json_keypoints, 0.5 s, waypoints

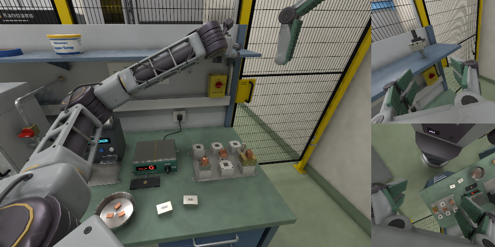R 351 28 611, 0 0 -100, 0 100 0, 112. L 744 359 563, 94 25 -23, 26 -97 1, 86. Camera 97 57 650, 68 52 -52, 61 -79 0
{"right": {"points": [350.7, 28.5, 730.6, 350.6, -37.6, 610.7, 350.5, 94.3, 610.5]}, "left": {"points": [631.5, 329.0, 590.5, 758.1, 308.3, 563.4, 730.5, 410.4, 562.7]}}

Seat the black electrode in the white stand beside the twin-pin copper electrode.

{"right": {"points": [351.2, 28.5, 730.5, 351.1, -37.6, 610.6, 351.1, 94.3, 610.4]}, "left": {"points": [676.4, 411.6, 663.0, 797.7, 370.8, 634.1, 786.7, 476.1, 633.4]}}
